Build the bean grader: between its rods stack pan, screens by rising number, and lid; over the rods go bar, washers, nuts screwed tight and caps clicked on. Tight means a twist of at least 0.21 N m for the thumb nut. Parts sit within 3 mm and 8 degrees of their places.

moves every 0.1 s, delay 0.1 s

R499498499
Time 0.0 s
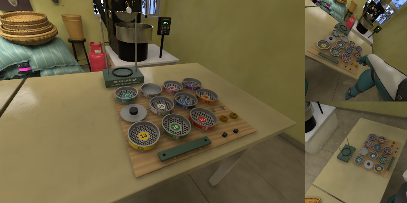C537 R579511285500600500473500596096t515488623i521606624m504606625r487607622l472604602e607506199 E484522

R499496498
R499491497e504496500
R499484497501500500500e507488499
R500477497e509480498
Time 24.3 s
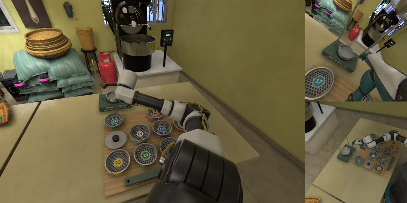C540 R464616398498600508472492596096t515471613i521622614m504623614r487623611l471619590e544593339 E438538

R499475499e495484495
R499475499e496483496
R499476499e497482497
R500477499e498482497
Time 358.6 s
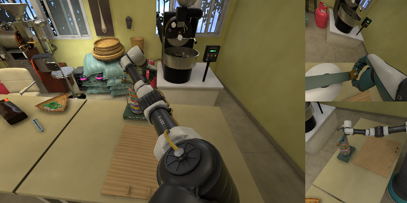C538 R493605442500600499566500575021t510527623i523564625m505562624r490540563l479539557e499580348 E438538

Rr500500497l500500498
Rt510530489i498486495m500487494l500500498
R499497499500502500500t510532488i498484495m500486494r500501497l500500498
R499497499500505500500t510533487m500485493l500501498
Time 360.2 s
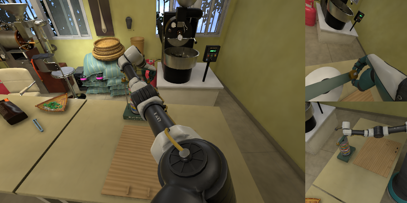C538 R492605442501600499575500566022t510526624i524564625m506561624r490542556l478542551e493575348 E438538

R499498499500468500500t502493500i500508500m500510500r500499502l501500501
R500498498500461500500t504494500i500509500m500511500r500497503l501500501
R501497498500453500500t505497500i500504500r500499506l501498505
R501496497500447501500t503500500m501503500l500499504
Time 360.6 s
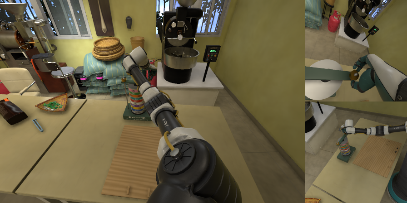C539 R492606442501600500542500591036t511520624i524572625m506570625r490541558l478541552e509585348 E438538

R500496496500446501500t502502500r500500503l500499503
R500496496500460501500r500500502l500500502
Rr500500502
R499497499500495501500m500499501r500500502
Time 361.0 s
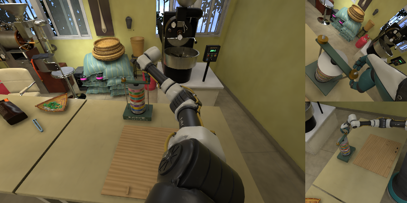C539 R492605441502600500477500597038t515520624i524572625m507574625r490540562l478540556e532580348 E438538

Rr500500502l501500502
Ri500501500r500500502
Rt500504501i500497501m500495500r500500502l501500502
Rm500494500l500500501
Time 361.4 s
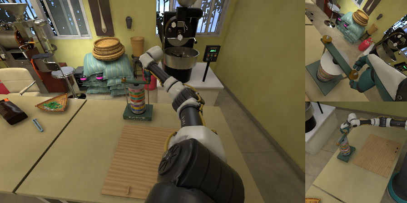C539 R492605441501600500472500596037t515520624i524572625m507573626r490540565l479539558e534579348 E438538

Rt500504500i500496500
R500499497500501500500t500506500i500494500m500494500
R500499497500502500500t500506500i500494500m500494500
R500499498500502500500t500501500i500495500m500499500
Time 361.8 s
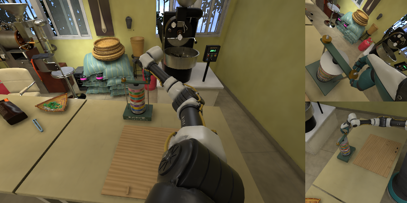C539 R492605441501600500473500596028t515524625i524568625m507567626r490540566l479539559e534579348 E438538

R500499498500506500500t501508498i499496499m499496498
R500499497500518500500t502519494i499492497m499491496r500500497l500500498
R500499497500530500500t503527491i498489496m499487495l501500497
R500498498501536500500i498488496m500488495r500500497
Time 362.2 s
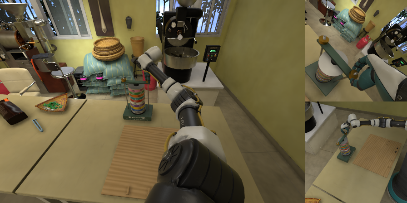C539 R492605441500600500484500599024t514526625i524566626m506565625r490540566l479539559e531581348 E438538

R500498499501537500500t505527490i497486495m500487494r500500497l501501497
R500498499500537499500t505528490r500500497
R500498499500537499500t506528490i498487496l500500498
R500498498500537499500m499488495r500500497l500500498
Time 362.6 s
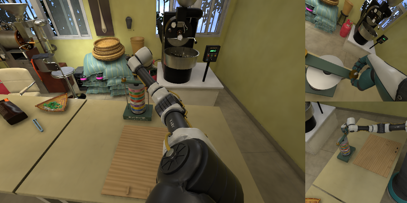C538 R492605442500600500533500594023t513527624i524565625m507564625r490540561l479540555e514586348 E438538

R500498498500532500500
R500498498500520499500
Rt508528490r500501498l500501498
hold
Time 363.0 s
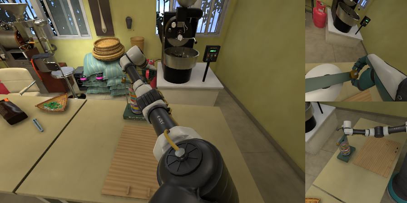C538 R492605442500600499568501573022t511527624i524565625m506564625r490540559l479540553e497579348 E438538

hold
R501498499501497500500t506519495i498492498m500492497
R501498499501492501500t501504499i500498499m500498499l500500501
R501498499500479501500t500498500i500501500m500502500r500500501
